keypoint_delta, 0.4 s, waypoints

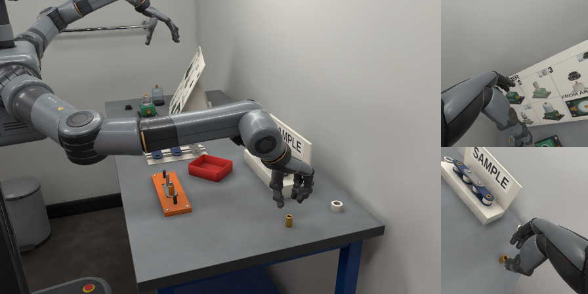R 150 485 800, 0 100 1, 83 0 56, 33, tips 17 22 123, 26 72 125, 6 72 124, -13 40 67. L -236 239 1609, 1 100 0, -91 1 -41, 96, tips 17 13 122, 29 -106 123, 6 -107 125, -18 -107 121. Base. Camera 560, -1 40 92, 100 2 0

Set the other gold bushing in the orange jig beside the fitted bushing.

R504509499504500503497500496t500500500i500500500m500500500r500500500 L500500500 B500500500
